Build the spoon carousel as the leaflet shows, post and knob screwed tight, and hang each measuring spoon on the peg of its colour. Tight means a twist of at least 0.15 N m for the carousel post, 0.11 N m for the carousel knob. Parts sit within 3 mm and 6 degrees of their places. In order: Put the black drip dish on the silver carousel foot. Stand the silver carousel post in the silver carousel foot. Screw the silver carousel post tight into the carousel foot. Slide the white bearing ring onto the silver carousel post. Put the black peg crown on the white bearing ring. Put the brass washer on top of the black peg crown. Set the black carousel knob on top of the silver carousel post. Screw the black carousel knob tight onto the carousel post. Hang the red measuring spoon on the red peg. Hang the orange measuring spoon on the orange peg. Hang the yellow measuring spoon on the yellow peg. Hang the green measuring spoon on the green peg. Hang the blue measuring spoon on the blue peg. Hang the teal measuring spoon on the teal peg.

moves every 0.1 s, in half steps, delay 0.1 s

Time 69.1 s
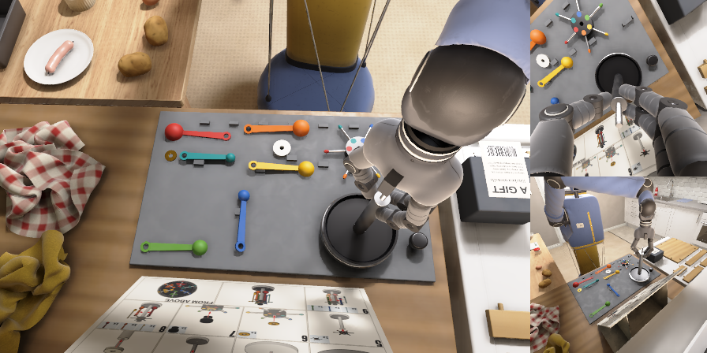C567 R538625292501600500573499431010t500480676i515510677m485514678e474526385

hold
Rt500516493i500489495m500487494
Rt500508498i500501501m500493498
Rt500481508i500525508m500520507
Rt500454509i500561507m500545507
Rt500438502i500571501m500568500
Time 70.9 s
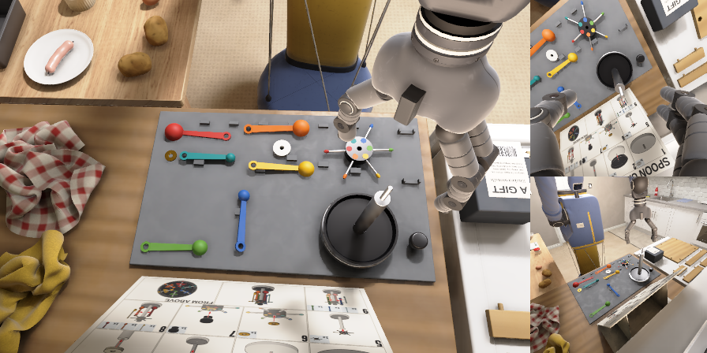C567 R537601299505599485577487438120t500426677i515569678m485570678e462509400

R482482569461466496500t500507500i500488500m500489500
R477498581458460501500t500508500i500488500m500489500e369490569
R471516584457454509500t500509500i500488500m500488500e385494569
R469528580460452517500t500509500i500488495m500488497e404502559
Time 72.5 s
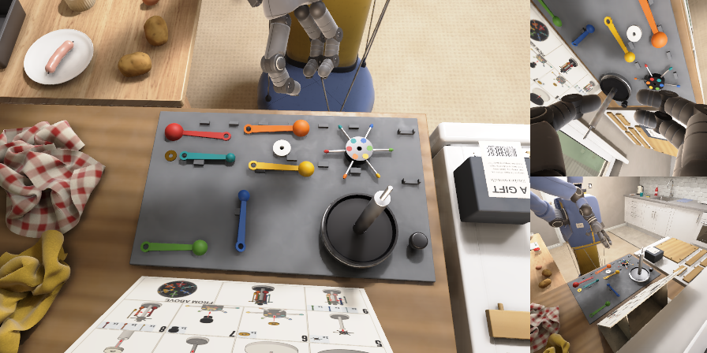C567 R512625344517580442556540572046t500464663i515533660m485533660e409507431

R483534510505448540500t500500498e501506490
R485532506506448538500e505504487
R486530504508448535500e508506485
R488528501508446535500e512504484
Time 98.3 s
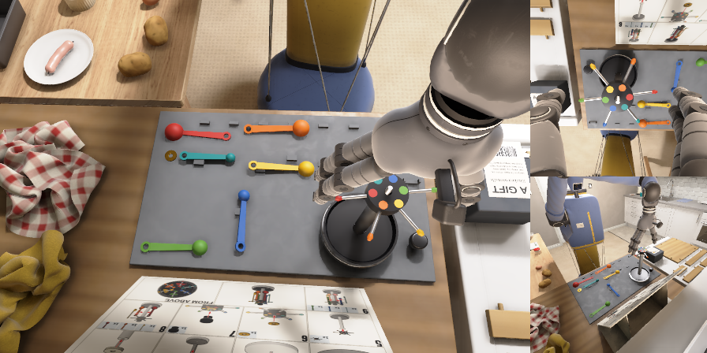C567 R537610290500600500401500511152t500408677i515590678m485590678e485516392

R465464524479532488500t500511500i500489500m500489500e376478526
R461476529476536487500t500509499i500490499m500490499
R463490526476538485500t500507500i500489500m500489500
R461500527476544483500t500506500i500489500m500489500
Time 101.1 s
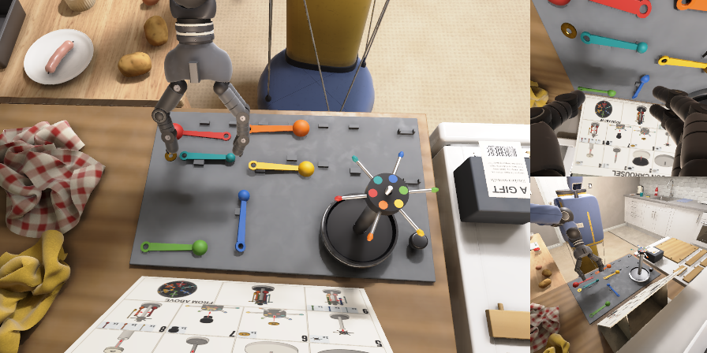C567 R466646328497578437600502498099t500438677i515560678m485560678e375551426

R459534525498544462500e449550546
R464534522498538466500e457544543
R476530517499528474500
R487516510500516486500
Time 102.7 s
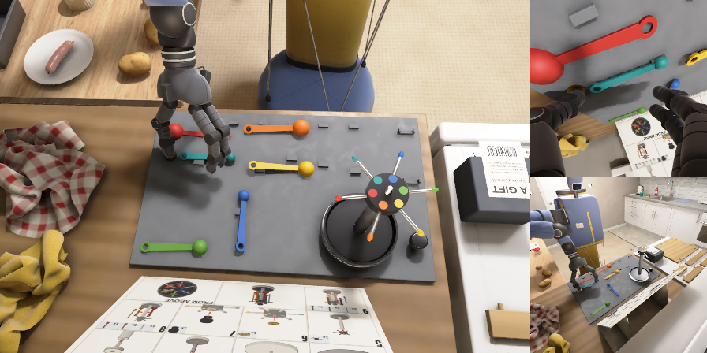C567 R456663331499577437589471463099t500438677i515560678m485560678e364569433

R502502502t500500499
R504504502
R502496502t500499499
hold
R502496502
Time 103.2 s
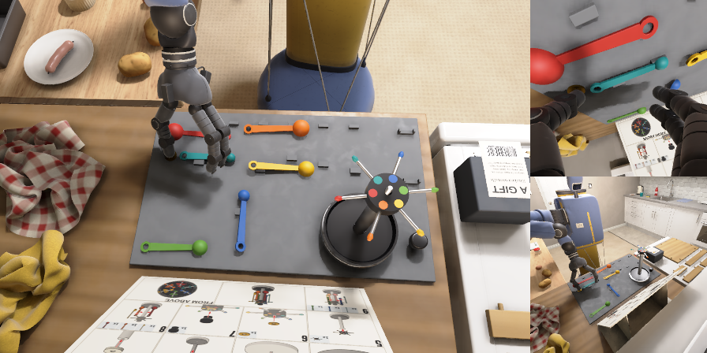C567 R456663331499577437589472463099t500438676i515560678m485560678e364569433

Rt500500501
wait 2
R504498502
R502498502
R490498501
R480498500
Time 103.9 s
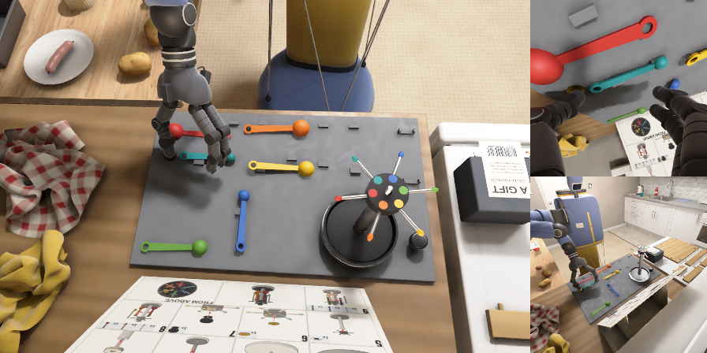C567 R456663331499577437589471463099t500438677i515560678m485560678e364569433

R476498501
R476498499
R486498500t500499499
Rt500498499
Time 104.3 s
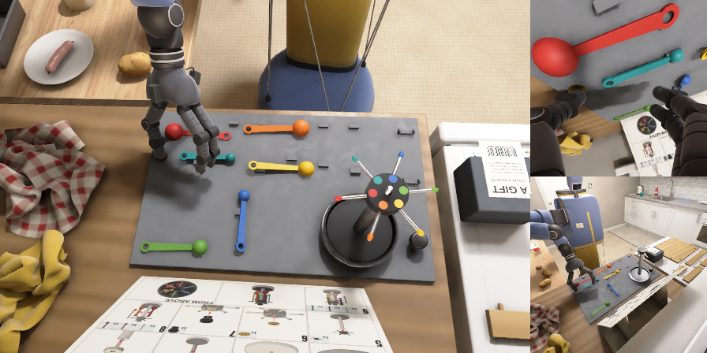C567 R450663331499577437589471463098t500439677i515560678m485560678e361571438

hold
hold
R500480504499502494500t500503500i500496500m500496500
R499462508503506488500t500512501i500488500m500489500
R498460514507514471500m500488500e474504551
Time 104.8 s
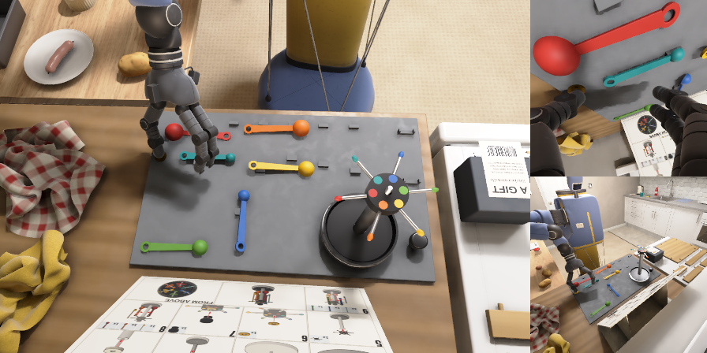C567 R450662331500577437588470463098t500439676i515559678m485560678e360571440

R496466521513520456500t500509500i500488496m500488497e464518569
R493472523522522449500t500507497i500488489m500488490e464530569
R492478521530524446500t500510489i500488484m500488485e469530560
R492486515539524451500t500511484i500489486m500489485e482518534
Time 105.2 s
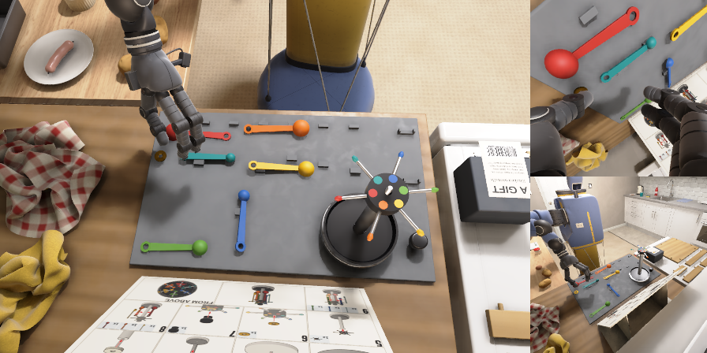C567 R449655336518582446566449445065t500453675i515540671m485541672e353575454

R491490511546520459500t500511485i500491492m500490491e497504506
R486498502553518474500t500509491i500497497m500497496
R481506494559514491500i500496499m500497499
R479514488552508514500t500503501i500499500m500499500e560464391
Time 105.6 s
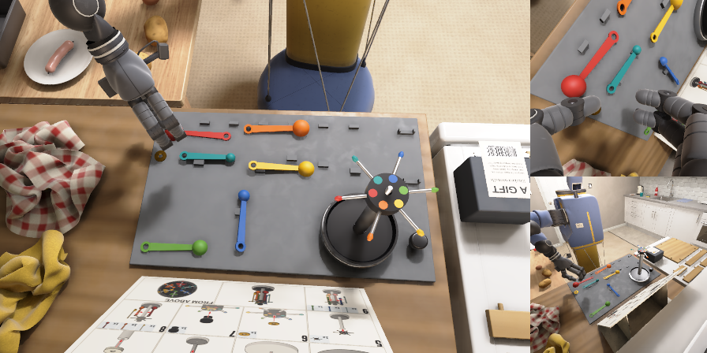C567 R446654338533589468544456422043t500466659i515531660m485531660e354574452

R476518485540504532500t500495507i500497499m500497499e575454383
R476518487529502541500t500493505i500499500m500498500e583434396
R475516493517502544500t500502498m500499500e585416418
R479510496508500535500e568426446
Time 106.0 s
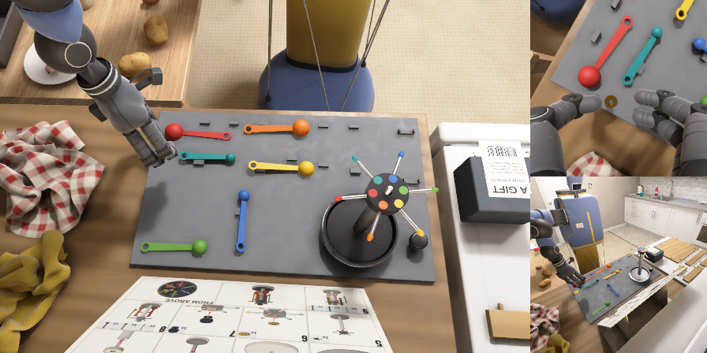C567 R439659335512599497544492411043t500464663i515529660m485529660e372558426

R490502499502500518500e537462474
Re513490490
hold
hold
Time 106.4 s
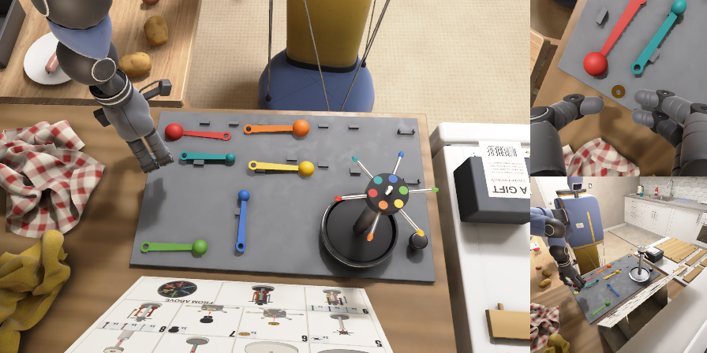C567 R436660335501600500544499410037t500469659i515529660m485529660e376553424

R504496502500500502500
R504500502
R502522502e503502494
R498542502e507498491
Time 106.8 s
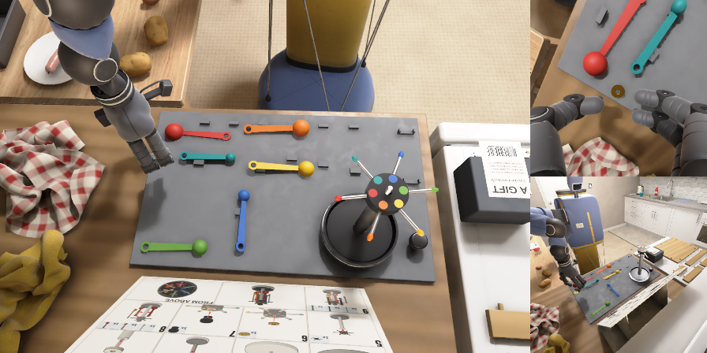C567 R437661335500600500544500410037t500469659i515529660m485529660e377553423

R498546502e503508492
R500540502e497520492
R500528502
R500516502
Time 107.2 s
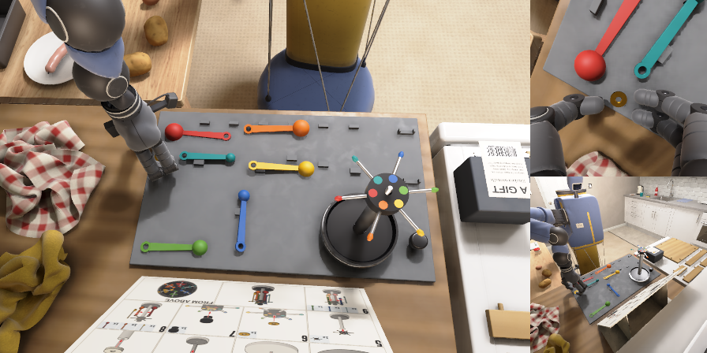C567 R436671335500600500544500410037t500469659i515529660m485529660e378553421

R502506502
hold
hold
Rt500504500i500495500m500495500
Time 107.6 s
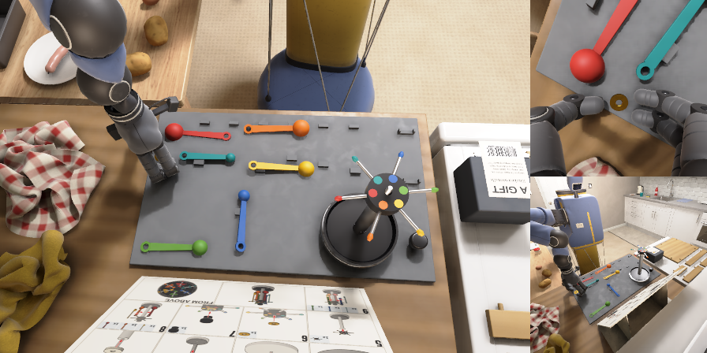C567 R436673335500600500544500410037t500469659i515529660m485529660e377555421

hold
Rt500504500
Rt500503500i500496500m500496500
Rt500503500i500496500m500496500
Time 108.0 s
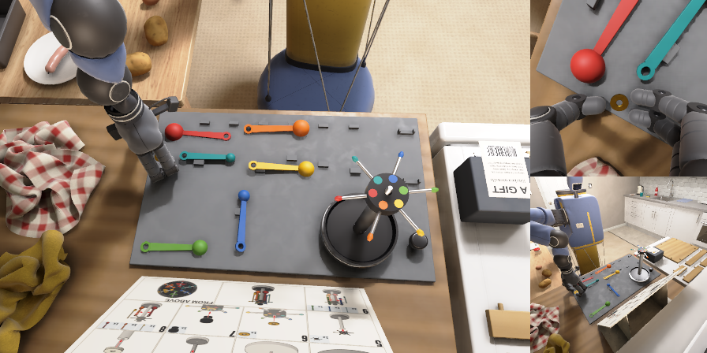C567 R436673335500600500544500410030t500472658i515525660m485525660e377555421

Rt500503500i500496500m500496500
Rt500504500i500496500m500496500
Rt500504500i500496500m500496500
Rt500504500i500496500m500496500
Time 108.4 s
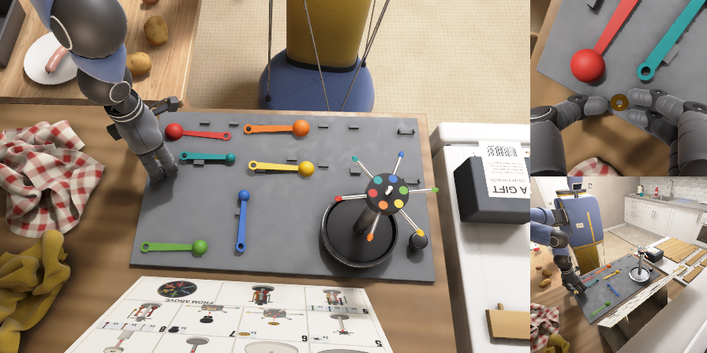C567 R436673335500600500544500410022t500475658i515520659m485519660e378555421

Rt500504500i500496500m500496500
Rt500504500i500496500m500496500
Rt500505500i500496500m500496500
Ri500496500m500496500
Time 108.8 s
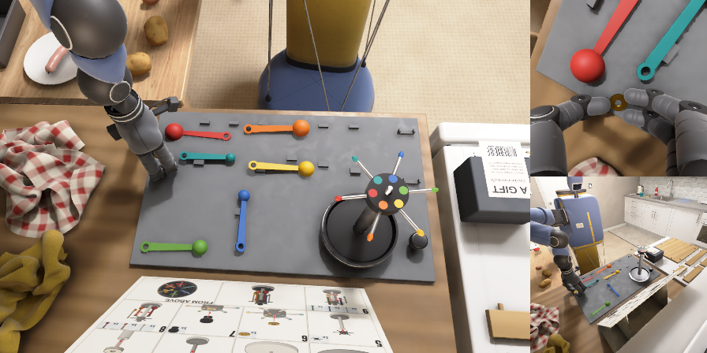C567 R436673335500600500544500410015t500478658i515516659m485516660e378555421

Rt500501500i500500501m500500501
R502496502t500502499i500499499m500499499
R502488502t500503498i500498498m500498498
R508476499498498500500
R518464496492498499500t500505498i500496499m500496499
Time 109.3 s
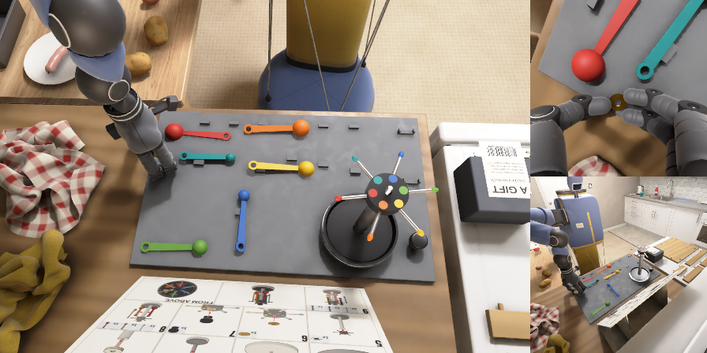C567 R436671335500600499545499411014t500479659i515516660m485515660e378554422

R535450488482494498500
R560438479469490495500m500496499e489482527
R577430471463486494500i500496498
R585426466463482492500
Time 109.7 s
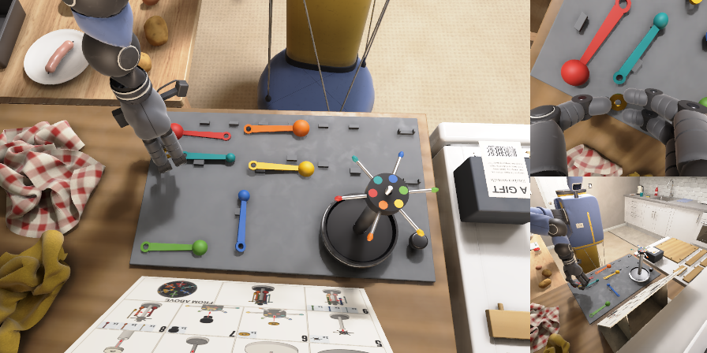C567 R448658329503598479551480416014t500479659i515515661m485515661e376549427

R586426462467480492500e495492513
R586424460471478491500e503488506
R588422458475476493500e508488497
R586424458479474494500e517488486
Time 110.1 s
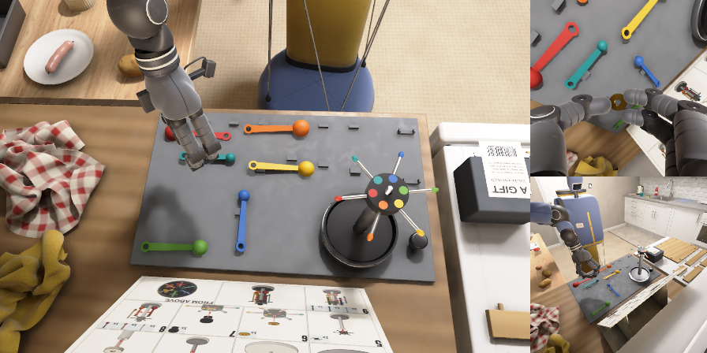C567 R465644321512591461560462430014t500479659i515515660m485515661e377547428

R588426458485472496500e528484477
R588428456492470499500e541478467
R590428456498468502500e558470457
R594430455503464506500e574462447
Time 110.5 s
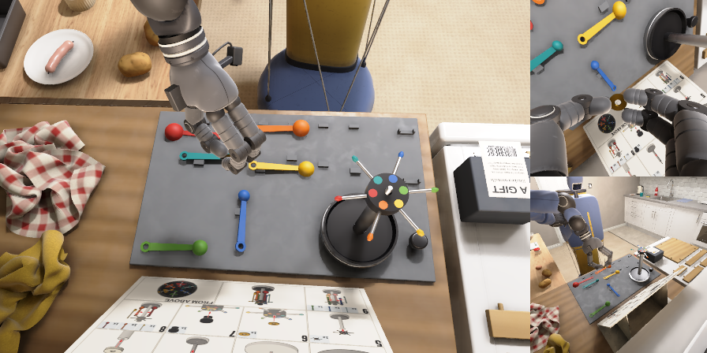C567 R486626309523588459575457450014t500479659i515515660m485515661e388539419

R595436455507462509500e589464437
R596442457510464513500e607468429
R590450462512466515500
R583460468512468517500
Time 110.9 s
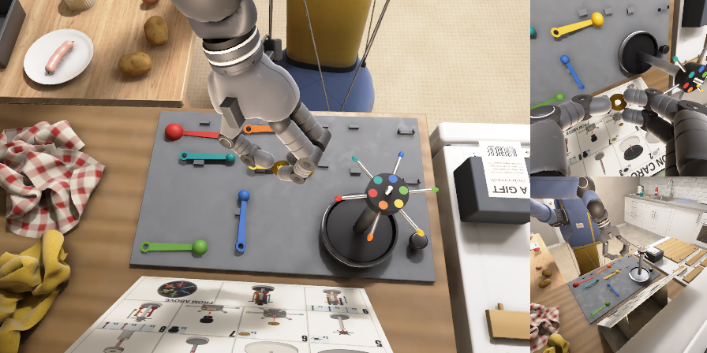C567 R504615301525592471589466468014t500479659i515515660m485515661e405532409

R577466473512470519500
R573472473512472519500e644460455
R566480476512476517500e641466464
R560486481512478517500
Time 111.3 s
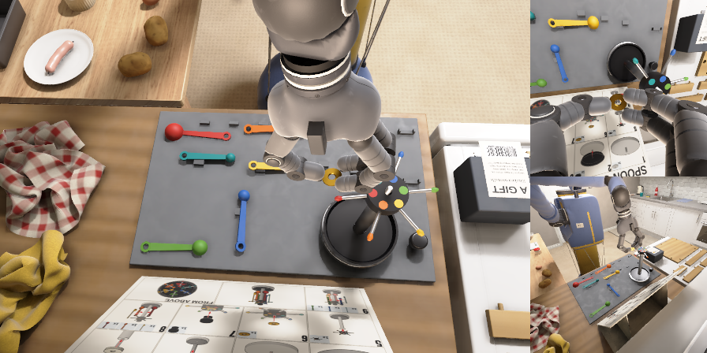C567 R520609294517597485597481487014t500479659i515515660m485515661e434522397

R558486483510480517500
R561488485510480517500
R559500487508480519500
R555508490508482517500
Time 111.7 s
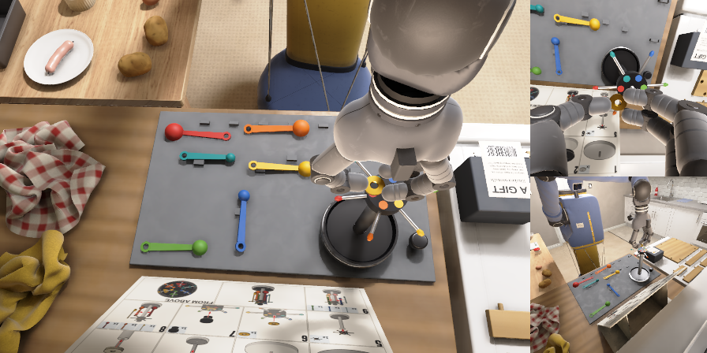C567 R532607290507600496600493502014t500479659i515515660m485515661e465518392

R538504494505488511500
hold
hold
hold
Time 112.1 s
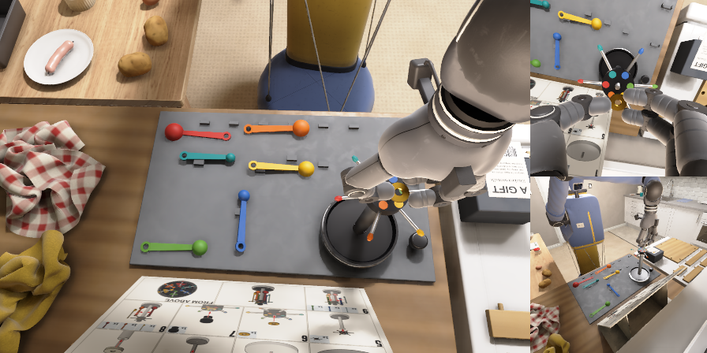C567 R538608289500600500600500509014t500479659i515515660m485515661e485518390

hold
R503500508
R503502512
R501504512
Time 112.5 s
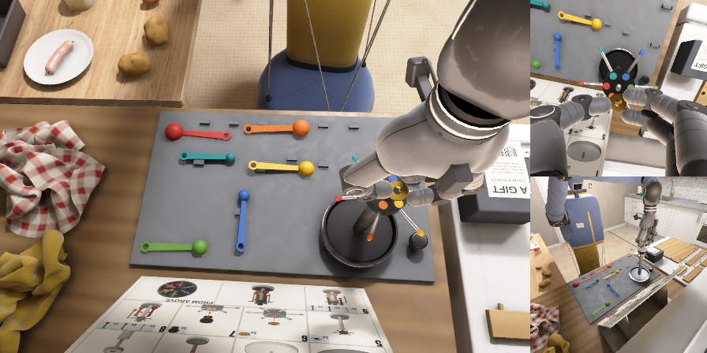C567 R538608289500600500600500509014t500479659i515515660m485515661e484518390

R499504512
R499504510
R501504510
R503506510
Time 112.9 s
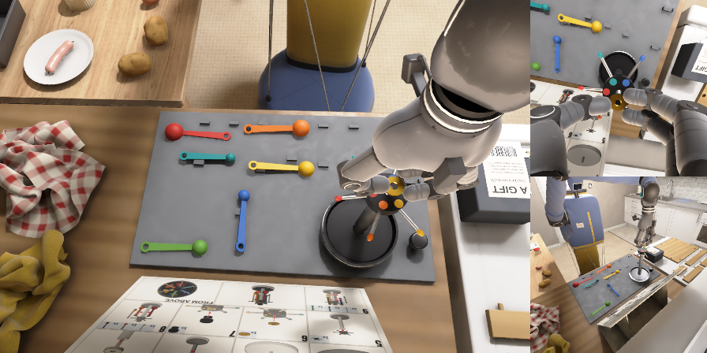C567 R538610291500600500600500509014t500479659i515515660m485515661e482518390

R503508508
R502508504
R502508502
R502510502
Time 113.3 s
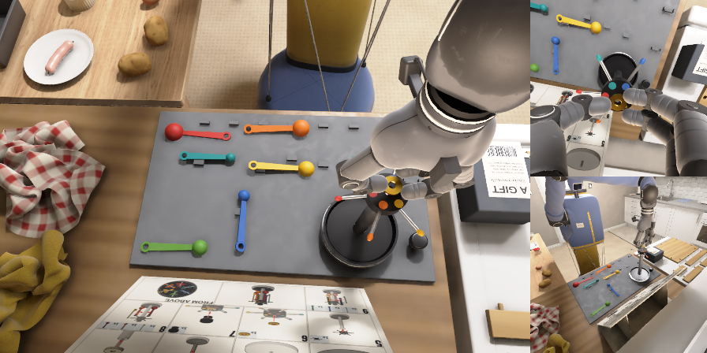C567 R538612292500600500600500509014t500479659i515515660m485515661e480518390

R502510502
R500510502
R500508504
R502508504e506504497
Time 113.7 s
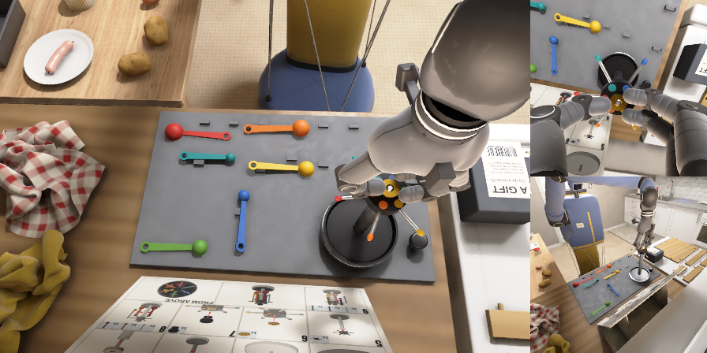C567 R538615292500600500600500509014t500479659i515515660m485515661e479520389

R502510502e509506495
R502510502e505512491
R502508502e501512490
R502504502
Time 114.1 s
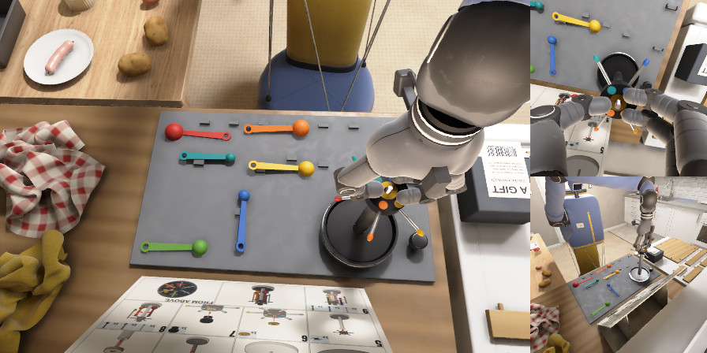C567 R538617292500600500600500509014t500479659i515515660m485515661e478520389

hold
hold
R502498502
hold
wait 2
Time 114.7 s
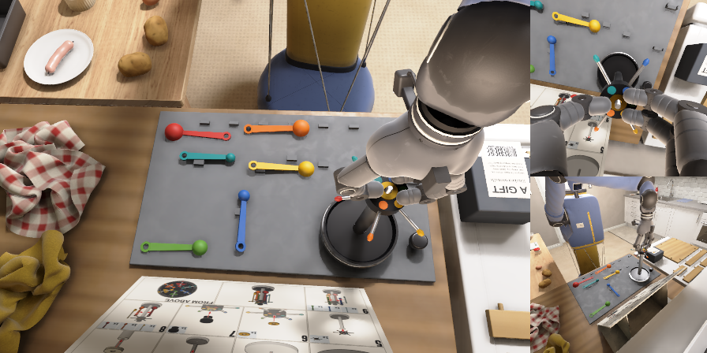C567 R538617292500600500600500509014t500479659i515515660m485515661e478520389

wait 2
R502498502500502502500t500502499i500498499m500497499
Rt500501500i500499500m500499500
R502498504500502500500t500499500i500501500m500501500
Rt500497500i500503500m500503500
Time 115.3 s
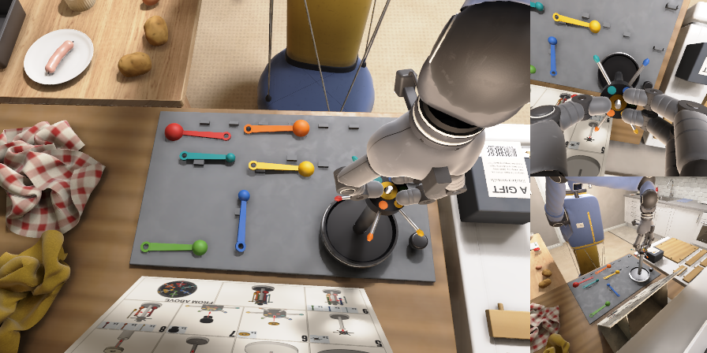C567 R538617292500600500600500508014t500479659i515515660m485515661e479520389

R502498502t500495500i500505500m500505500
Rt500492501i500509500m500510500
Rt500487501i500516500m500516500
R502494502t500487501i500513500
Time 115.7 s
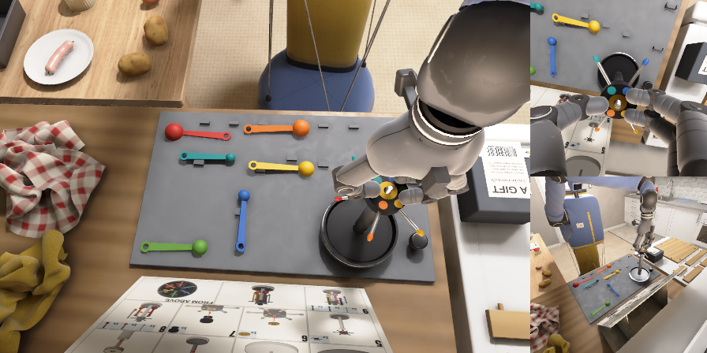C567 R538617292500600500600500508024t500474659i515520660m485520661e478520388

R502474504t500488501
R503452512496500504500t500495500
R512434539487510514500t500502499e528440549
R526428568478524521500t500505499e532422567
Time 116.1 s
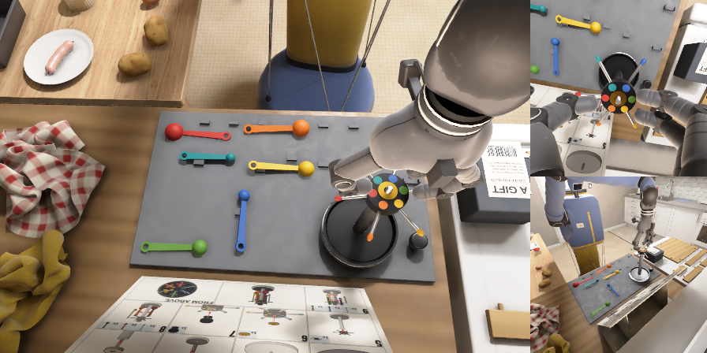C567 R538612293499600499600501508050t500460660i515533660m485533661e480517391

R543442580470536524500t500504499e542428570
R557470576464542522500m500500499e560442564
R572500562461544514500e565470539
R580522547460546507500e573490522
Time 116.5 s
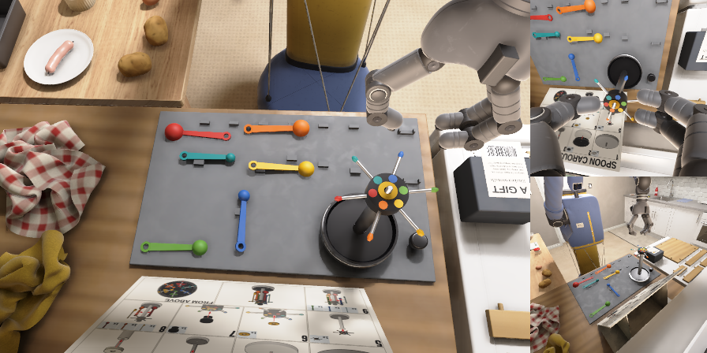C567 R546600308480596480597516481046t500465659i515533660m485534660e489500407

R586546526464546498500t500501500e578512499
R590562510467546490500e571536474
R574568492476540485500e552552458
R554566478486532481500e529556450
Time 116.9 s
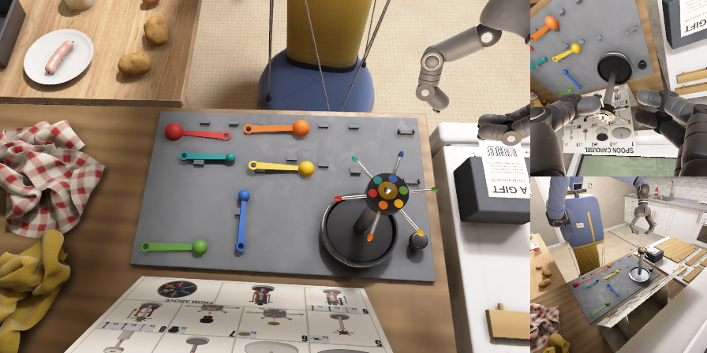C567 R564609314470588464583506444045t500465659i515533660m485533660e505502407

R543566469491530477500e507570435
R533576454499534472500e493588420
R519588437509538469500e486598417
R498590426517536470500
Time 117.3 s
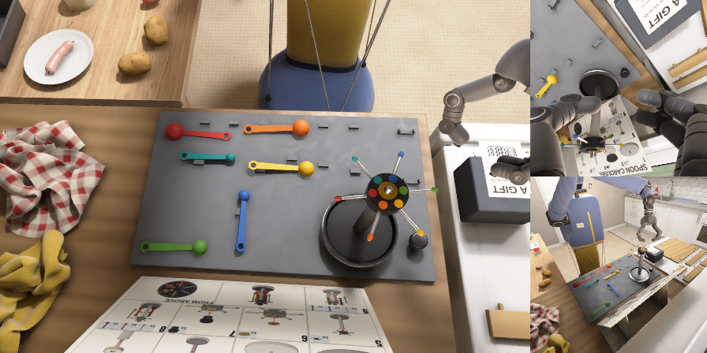C567 R574626306475590466565489424045t500466659i515533660m485533660e508517394

R475586424525534473500
R454582429533530476500
R447576442532524480500
R456564465521516488500
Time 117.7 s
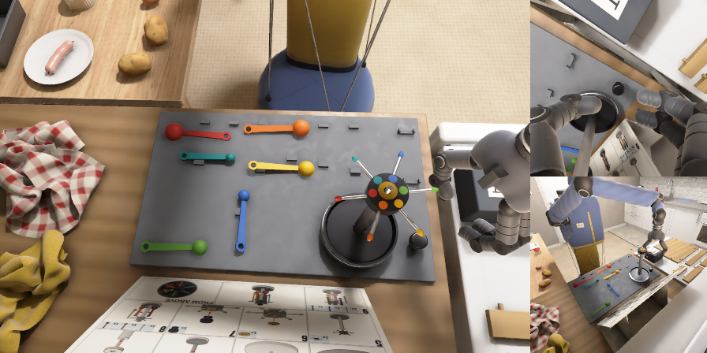C567 R570646290487599490540495408045t500466659i515533660m485533660e505541378

R472548483511508495500e503552477
R487522495e509526491
R498504502500500500500e508512497
hold
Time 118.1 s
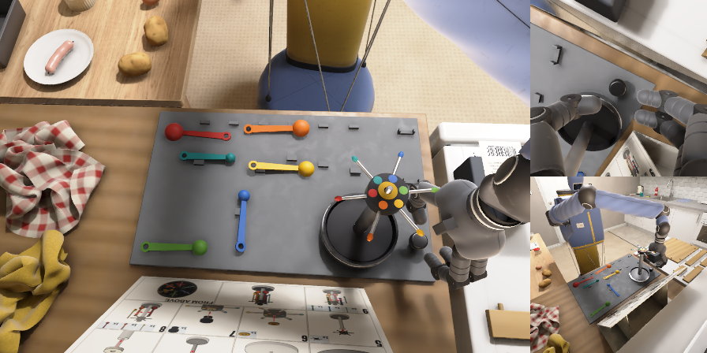C567 R564657285493600502532504405045t500466659i515533660m485533660e505552372

hold
hold
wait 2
R498496502
hold
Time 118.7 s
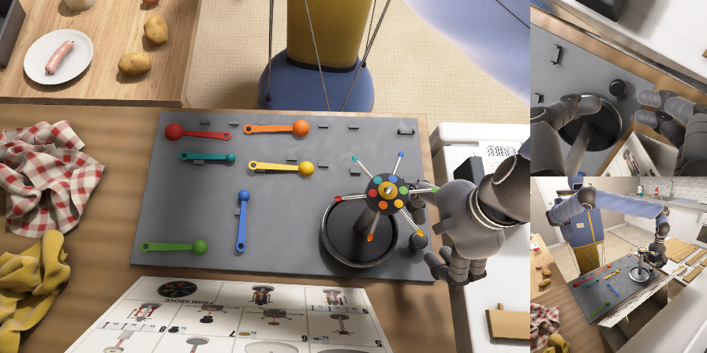C567 R564657285493600502532504405045t500466659i515533660m485533660e505552372

R500498502
hold
hold
R501516506
R503540510
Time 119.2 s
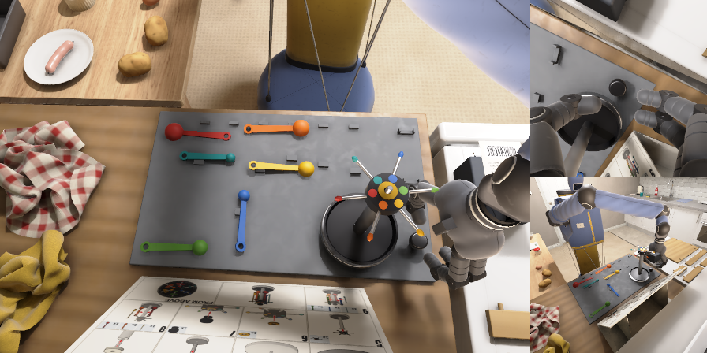C567 R564658285493600502532504405045t500466659i515533660m485533660e504553372

R503550510
R501546506
R500534504
R500522504
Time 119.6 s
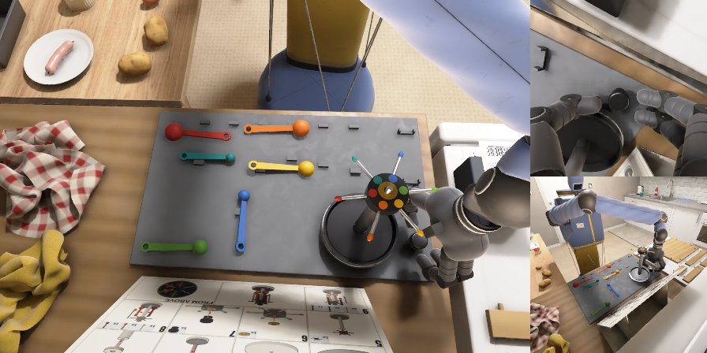C567 R564668286493600502532504405045t500466659i515533660m485533660e502558370

R500510502
hold
hold
Rt500503500i500498500m500499501
R500498504500502500500t500507500i500495500m500495501
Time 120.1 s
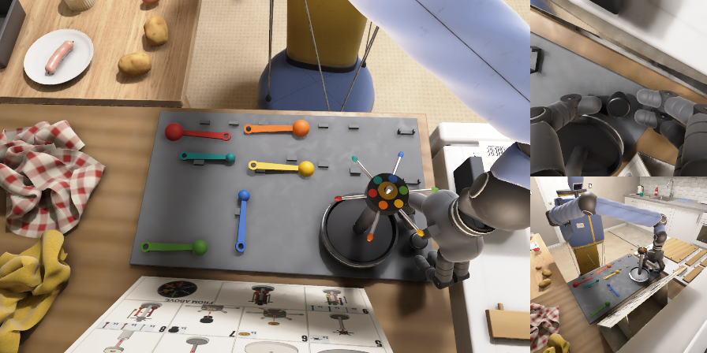C567 R564670286493600502532504405045t500466659i515533660m485533660e502560369

Ri500495500m500495500
R500498502i500495500m500495500
Rt500503500i500495500m500494500
Ri500495500m500495500
